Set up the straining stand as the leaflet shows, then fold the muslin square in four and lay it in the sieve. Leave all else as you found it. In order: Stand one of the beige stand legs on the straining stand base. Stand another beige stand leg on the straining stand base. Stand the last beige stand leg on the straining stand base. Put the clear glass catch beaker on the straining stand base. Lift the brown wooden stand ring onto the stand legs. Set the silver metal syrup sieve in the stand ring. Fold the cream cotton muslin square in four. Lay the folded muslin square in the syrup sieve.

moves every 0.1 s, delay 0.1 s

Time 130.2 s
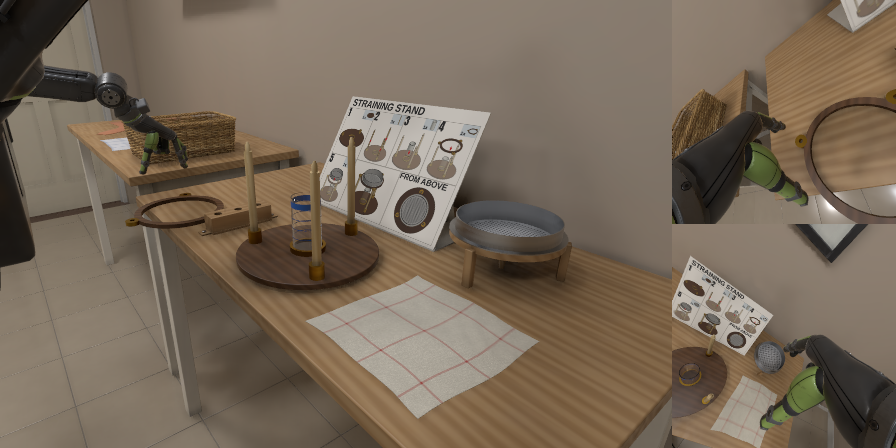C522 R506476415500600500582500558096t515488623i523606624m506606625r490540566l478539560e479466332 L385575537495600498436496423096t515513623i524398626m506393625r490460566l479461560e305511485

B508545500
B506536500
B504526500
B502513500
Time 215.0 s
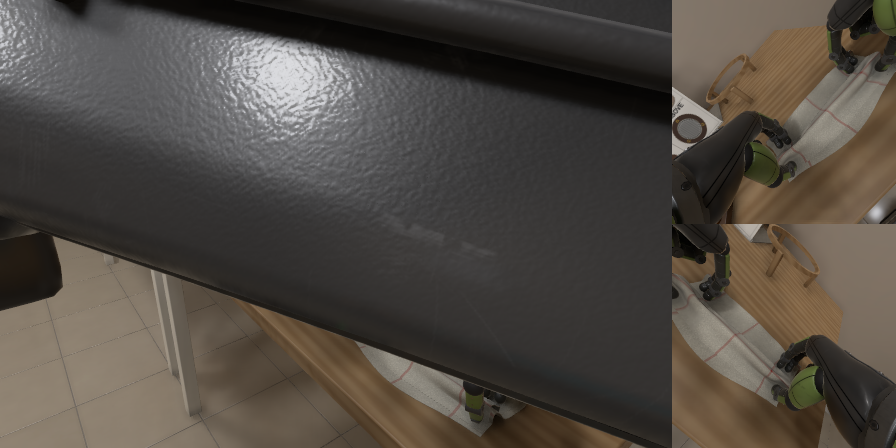C522 R542596347500600500566500575027t515528624i524569625m506571625r490541563l478540557e534513260 L513596385500600500407500464027t515473624i524431625m506429625r490459562l479461556e433534428

R504500503t499482501i500515501m501513501r500500502l500500502 L503501503t500517501i500485501m500486501r500500502
R504500504t499480500i500517500m500516500r500500502 L504501504t500519500i500482500m500484500r500500502l500500502
R503501503t500483499i500514499m500513500r500500502l500500501 L503502503t500516500i500485499m500487500r500500502
Rt499488499i500509499m500509500 Lt499512499i500489499m500491500l500500501
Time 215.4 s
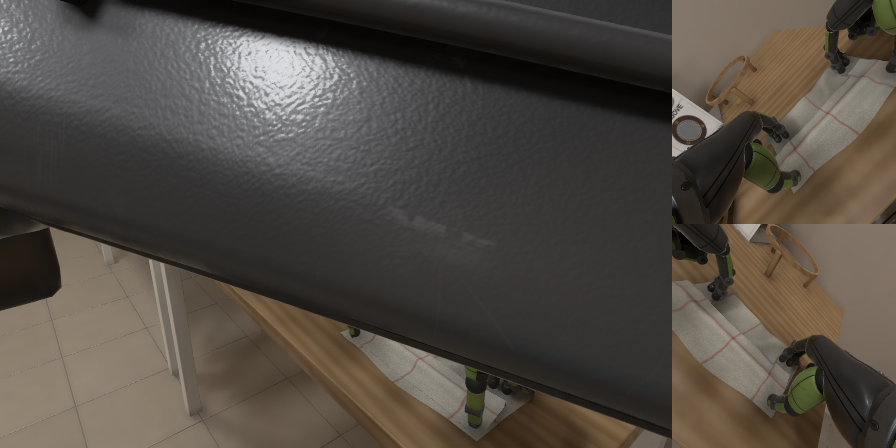C522 R543596348500600500566500575054t515514625i523582626m507583625r490541565l478540559e534513261 L514596386500600500407500464053t516486625i523419626m506418625r490459564l478461558e434534428

R501500500t499491499m500506500 L500501501t498509499m500493500r500501501
R500500500i500499500 Lt498508499i501500500
Rt500501500 Lt499503500i500503500
Rt500506501i500497501m500499501 Lt500495501m500501501
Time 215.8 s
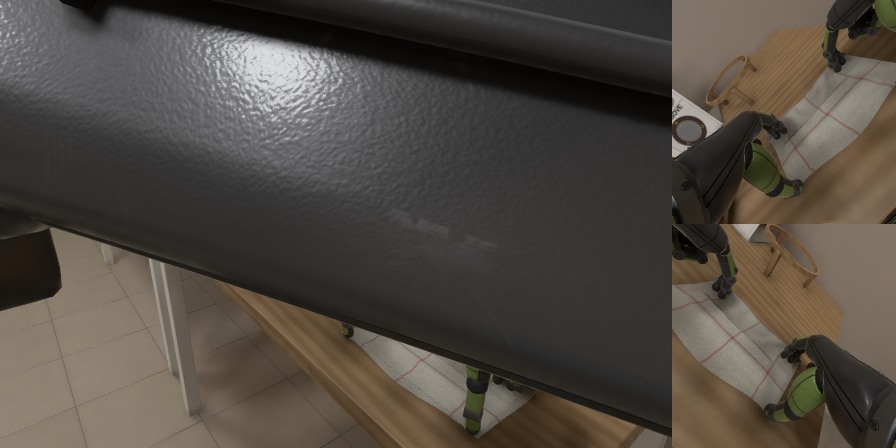C522 R544596348500600500566500575074t515501624i523589625m506590625r490541566l478540559e534513261 L515596386500600500407500464075t514499624i524409625m506410625r490460566l478461559e434534428

Rt501513501i500495500m500495500r500500498l501500499 Lt501487501i499504501m500506501r500500498l501500499
Rt501518500i500492500m500491500r500500497l501500497 Lt501481500i499507501m500509500r500500497l501500497
Rr500500497 Lt501484499i500507500m500509499r500500497
Rt500508499i500495500m500494500r500500497l501500498 Lt500491499i500507499m500507499r500500497l501500498
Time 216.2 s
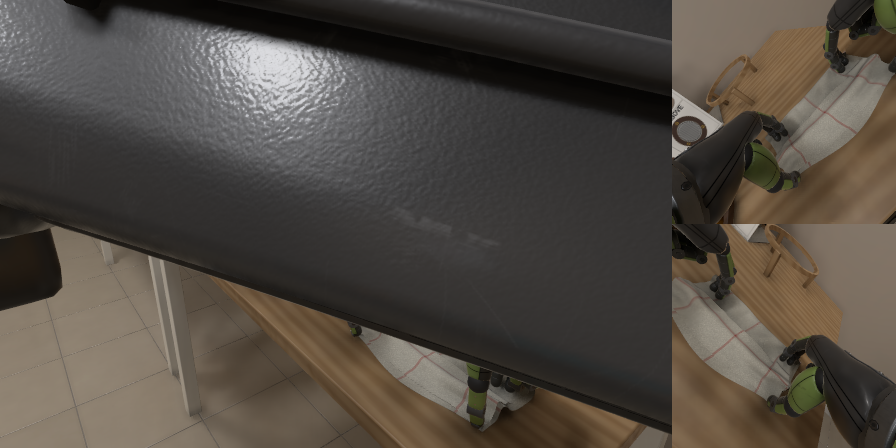C522 R544596348500600500566500575053t515515624i523582625m506584625r490541564l479540557e534513261 L515596386500600500407500464054t515484624i523414626m506417625r490460563l479461557e434534428

Rt500504500i500494500m500494500r500500497l500500498 Lt500496499i500508499m500506500r500500497l500500498
Rt500501500r500500497l500500498 Lt500499500i500506500r500500497l500500498
Rm500496500r500500497l500500498 Lm500503500l500500498
Ri500497500r500501499l500501499 Lt500501500i500503500m500502500r500499499l500499499
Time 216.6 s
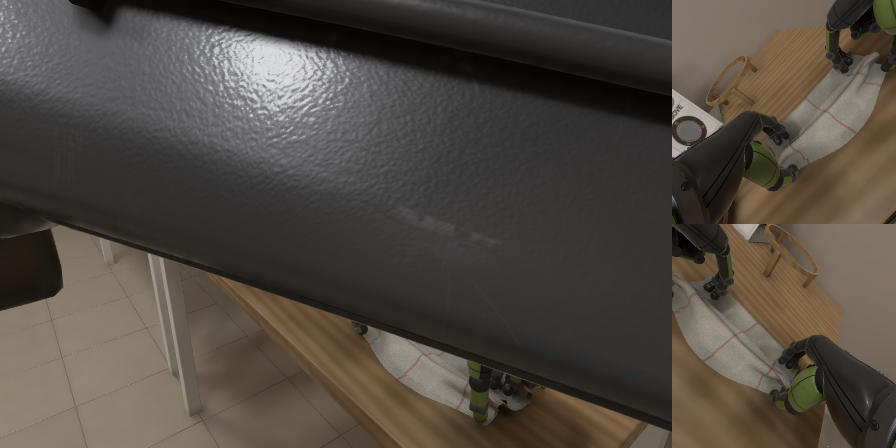C522 R544596349500600500566500575042t515520624i523577625m506578625r490540561l479540555e534513261 L515596386500600500407500464041t515478623i523421625m506423624r490460560l479461555e434534428

Rl500501500 Ll500499500
Rm500499500r500500502l500500502 Lt500502500r499499501l500500501
Rt500499500r500500503 Lm500500501r499500502l500500502
Rl500499502 Lt500502501r500500503l500501503
R499500500499500501500r500500502l500499502 L499500500499500502500r500500503
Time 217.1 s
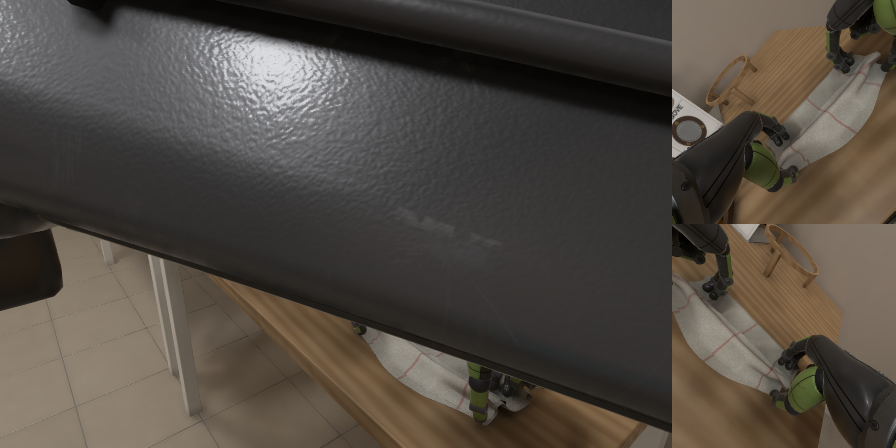C522 R544596349500600500566500575040t515520624i523575625m506575625r490541562l478540556e534513261 L515596386500600500407500464041t515480624i523423625m506425625r490459561l479460555e434534428

R500499501497500502500 L499499500499500503500
R500499501496500503500r500500502l501500502 L500499501498500505500l500500501
R501499502496500504500 L502499502498500506500r500500501
R503499503495500504500t500489500i500511500m500510500r500500502l500500502 L503499503498500506500t500504500i500497501m500495501r500500502l500500502
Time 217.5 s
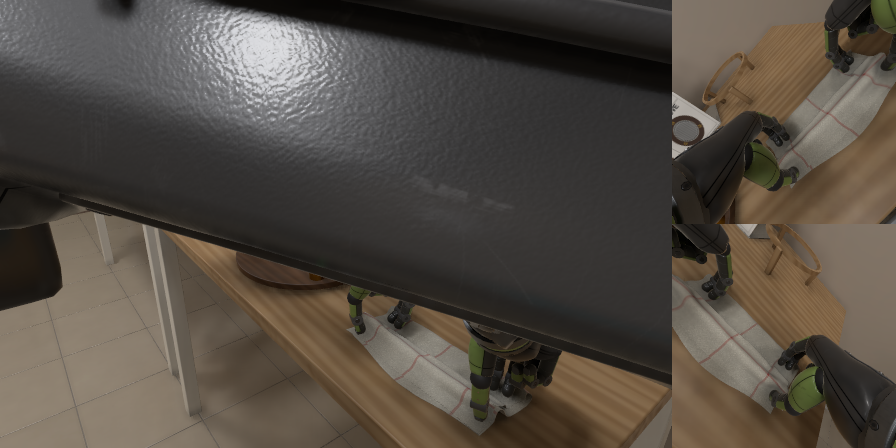C522 R544596349497600497566504575040t515520624i524575625m506575625r490541564l479539558e535512263 L515596386496600498407496464042t515481624i523423625m506425625r490459563l478461557e435533428

R504499503496500503500t500486501i500517500m500513501 L503499503498500505500t500513500i501486501m500484500r500500502
R504500503497500502500t500489500i500519499m500513500l500500501 L504500504i501484500m500482500r500500502
R504501503i500514499m500509500 L504501504i501485499m500485499l501500501
R504501504t500498500m500507500 L504502504i500490499m500491499
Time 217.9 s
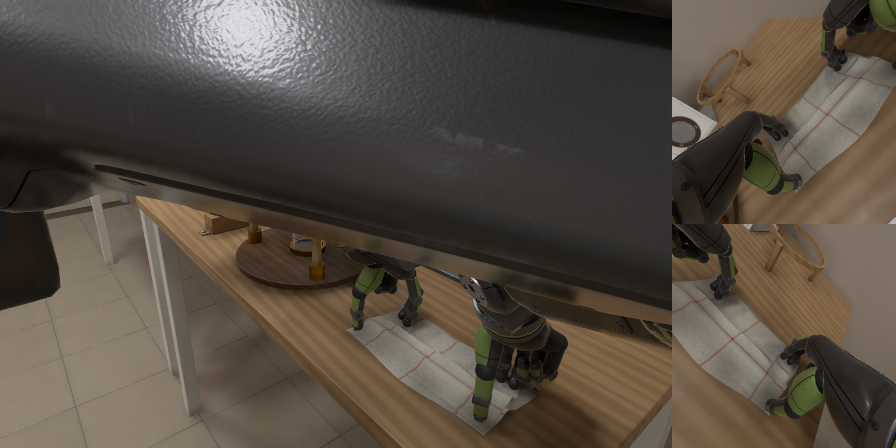C522 R546595350493599492565510575067t515507624i523590625m507587625r490541565l479539559e536510266 L517595387490599496407490465066t515493625i524413625m506411625r490459566l478461559e438531427

R504501504i501504500 L504501504499500502500m500494500
R504501503499499501500 L504501504m500497501
R503500502i501500500m499502501 L503501503i500499500m500500501
Ri501498501m499501502 L501501502i500501500m500500501
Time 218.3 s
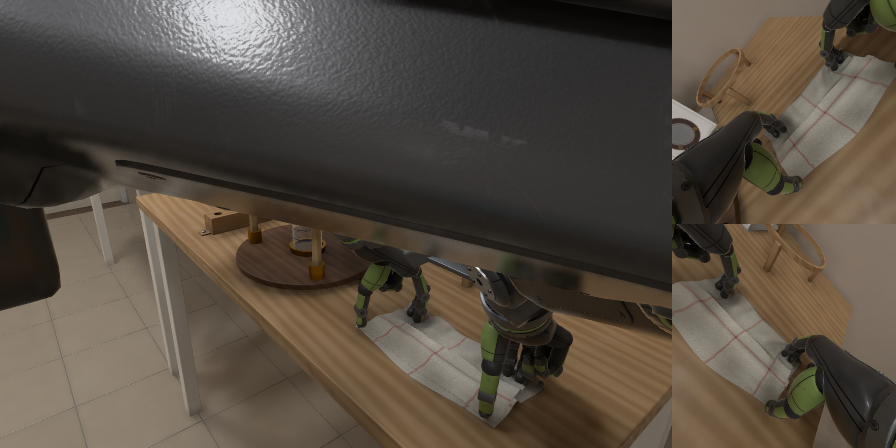C522 R548595351492599492565511575072t515505625i523594625m507591624r490541566l479539560e536510268 L519595389489599495407488465073t515494624i524406625m506407624r490459566l479461560e439531427

R500501501i501497501m499500502 L500500501i500503500m500500501
Ri501497500m500500501 Li500503500m500500501
R499501500i500497500m500500501 Li500504501m500501501
R499501499i500497500 Li500503501m500501501
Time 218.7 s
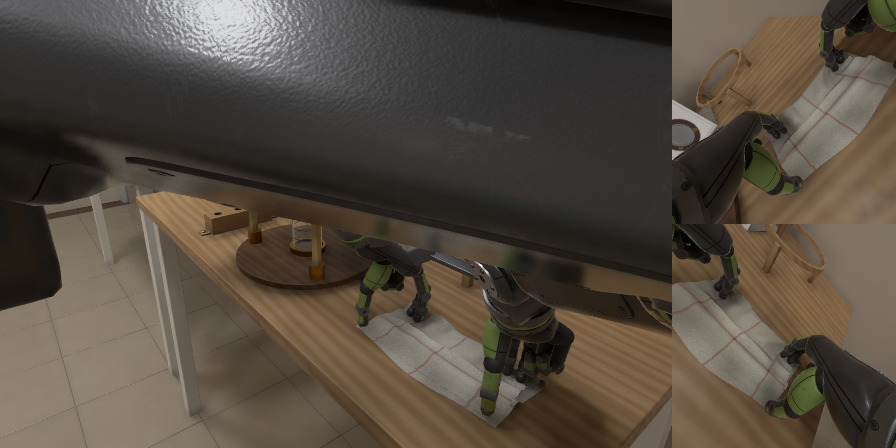C522 R549595352493599492565511575069t515505625i524590625m506589625r490541566l479539560e536510268 L519595389489599495407488465070t515494624i524409625m507409625r490459566l479461560e439531427

Ri499498500 Li500503500m500501501
Lm500502501
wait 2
R498494499499499500500i500499500m500499500 L498498500m500502500
R498486500500496499500t500506500i500496500m500496499r500500499l500500499 L498494500500499500500
R497476505502493498500t500502500i500499500m500499499r500499500l501500500 L498489499
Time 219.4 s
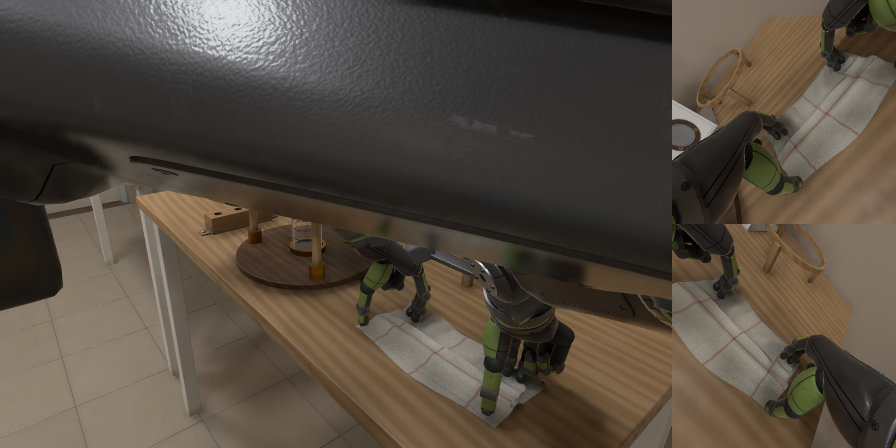C522 R549594352493599491564512576068t515505625i524588625m506589626r490541566l479539560e536509268 L519594389489599495407488465068t515494624i524412625m507411626r490459566l479461560e439530427

R495472507503491498500t500508500i500495500m500496499r500500499l500500499 L498484498501500498500
R495479506502488499500t500499500i500499500m500499500r500500501l500500501 L496482499
R497489505501485500500 L495481499501500498500
R498495505501485500500i500502500m500501501 L493482500
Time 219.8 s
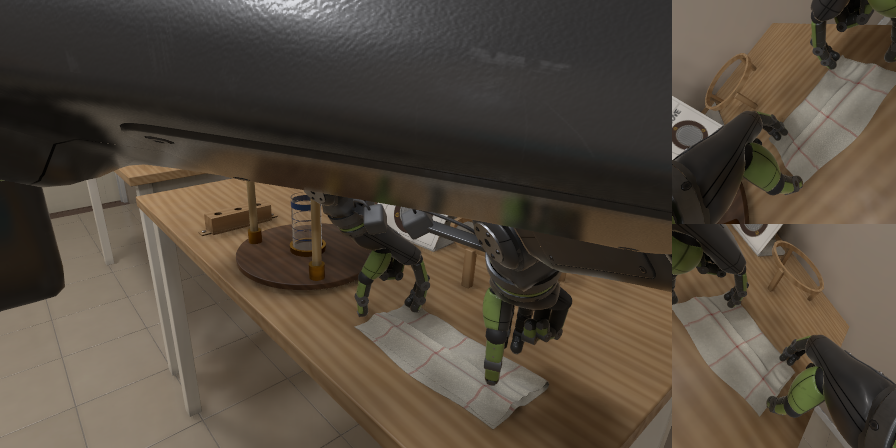C522 R547585354496600494554508584058t515511625i524584625m506584625r490540565l479539559e537505265 L519589389491600496407490464067t515494624i524412625m507412626r490459566l479461560e439529428

R497497505501485500500t500499500 L491484500500500499500
R496497505501484500500 L489485499501501499500
R495498506501484500500 L487484499501503498500
R496498506501485500500 L486485499500504499500
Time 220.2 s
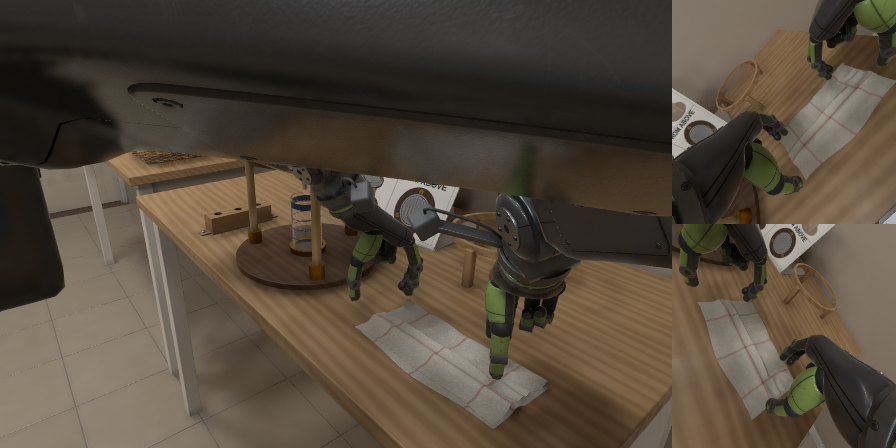C522 R547584356497600494533507594062t515508625i524586625m506586626r490541566l479539560e537502266 L515582389493600498407492464067t515494624i524412625m507412626r490459566l479461560e436527431

R496497507501485500500e502494509 L485486500500503499500
R496498507502484500500 L486486500500503499500e492492509
R495497508502484500500 L486487501500503499500
R496497507501485500500 L486486500500503499500
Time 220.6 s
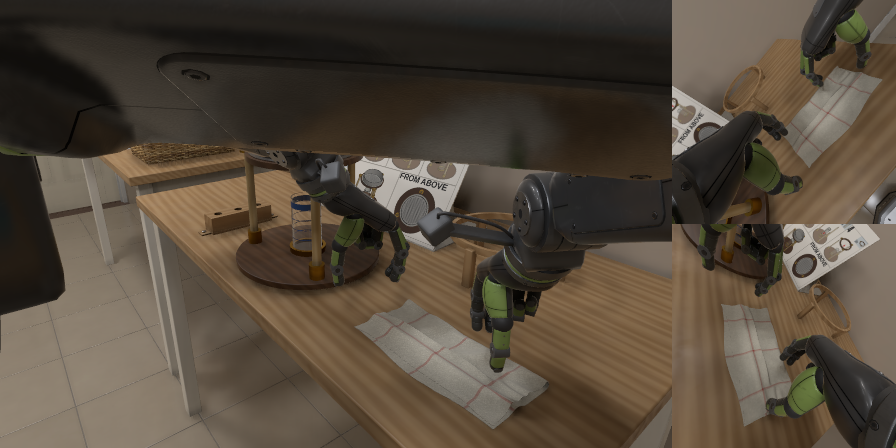C522 R545583359498600495510505599062t515508625i524586625m506586626r490541566l479539560e538500269 L510576388495600498405495469067t515494624i524412625m507412626r490459566l479461560e432524435

R495498507501485500500 L486487500500503499500
R495498506502484500500 L486487500501503499500
R495499506501484500500 L486487500
R496500506501484500500 L486486500500502500500
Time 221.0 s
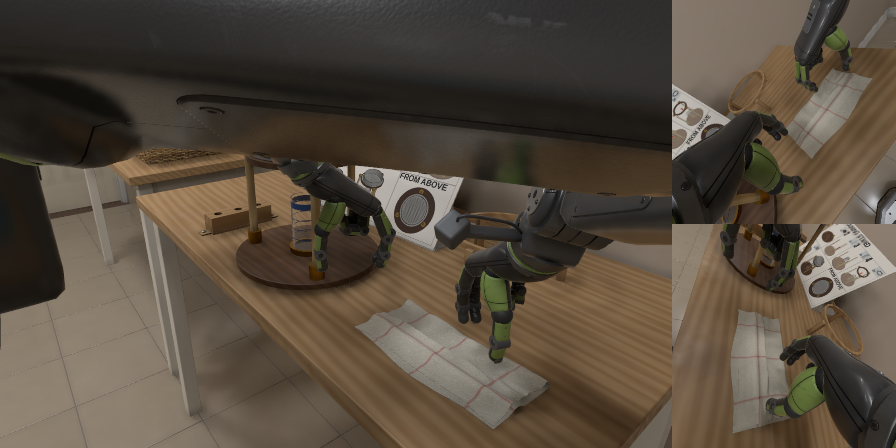C522 R544583362499600497487503599062t515508625i524586625m506586626r490541566l479539560e538504272 L504571389497600499404496473067t515494624i524412625m507412626r490459566l479461560e428521438

R496500506501484500500 L486486500500503499500
R495501508501485500500 L485487500500503499500
R492503511501485499500 L485487500500503499500
R488509513501484500500 L485487500500503499500
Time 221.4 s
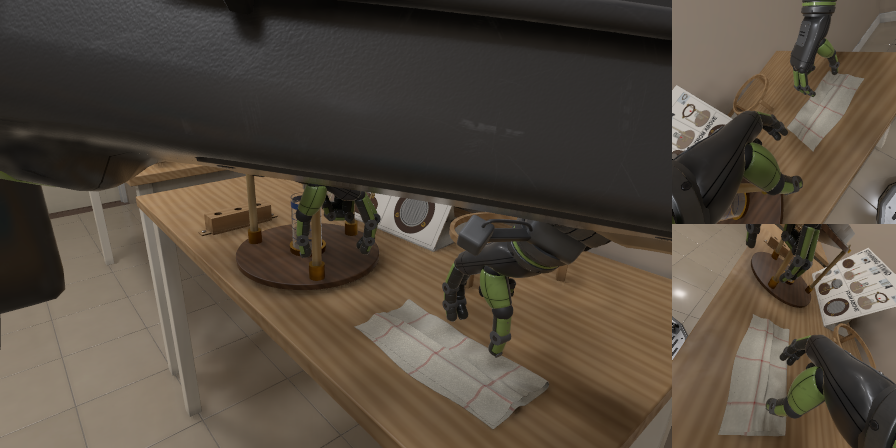C522 R543583365499600498465501593062t515508625i524586625m506586626r490541566l479539560e537508276 L498565389498600499403498477067t515494624i524412625m507412626r490459566l479461560e424519441

R486513514500485500500e497512525 L485488500500503500500
R488513512500488500500 L486489499500502500500
R490511509500491500500 L488490500500502499500
R493511504500495500500 L492493499
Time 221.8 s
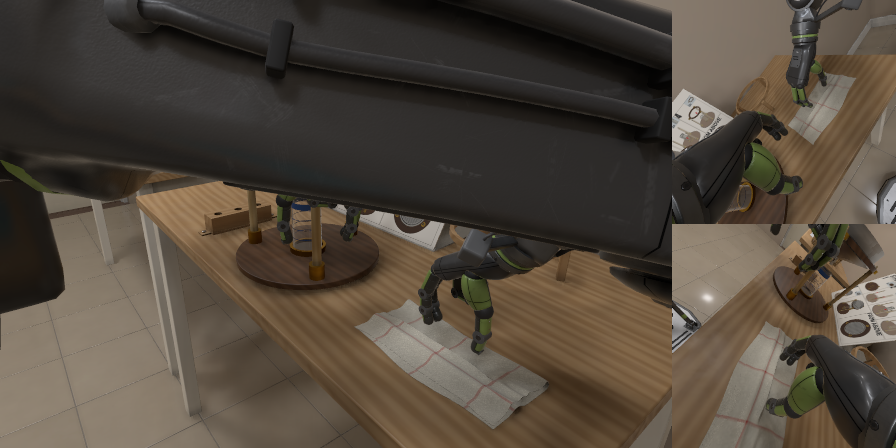C522 R538588371499600499445501584062t515508625i524586625m506586626r490541566l479539560e536513285 L492560389499600500402499481067t515494624i524412625m507412626r490459566l479461560e419516443

R496510502 L495495499
R499506500 L497497499
R500501500
hold
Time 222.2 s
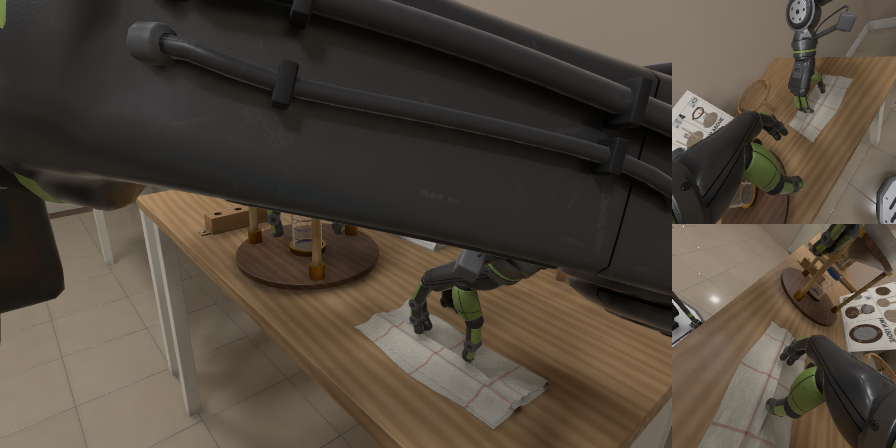C522 R536592373499600499441501581062t515508625i524586625m506586626r490541566l479539560e535517288 L490558389499600500402499482067t515494624i524412625m507412626r490459566l479461560e417515444

hold
L499499499
R499499499
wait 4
R500499499 L500499499
hold
hold
hold
R499500499 L499499499
R499502500501500499500
